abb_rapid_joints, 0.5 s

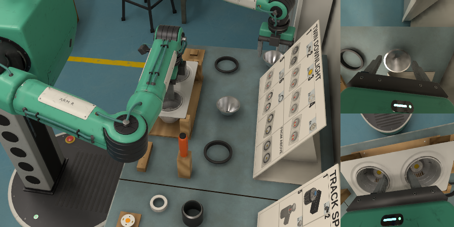R joints 82 17 -88 106 83 -92 -92, 491 21 874, 0 0 -100, 0 100 0, 55. L joints 81 20 -78 42 -102 90 -79, 807 251 852, 0 0 -100, 98 -17 0, 87. Torso joints 563. Base. Camera 738 -957 1868, -18 65 -74, 98 19 -6
T_ROB_R: MoveAbsJ [82.5,17.0,-87.5,105.6,83.1,-92.3,-91.7], vmax, fine, tool0;
T_ROB_R: g_MoveTo 54.6;
T_ROB_L: MoveAbsJ [81.5,19.7,-78.4,41.7,-102.0,89.6,-78.8], vmax, fine, tool0;
T_ROB_L: g_MoveTo 86.5;
Set_torso [563.2];
Set_base [0.0,0.0,0.0];

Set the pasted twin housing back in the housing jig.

T_ROB_R: MoveAbsJ [82.5,17.1,-87.5,105.7,83.2,-92.4,-91.7], vmax, fine, tool0;
T_ROB_R: g_MoveTo 65.6;
Set_base [0.0,0.1,0.0];
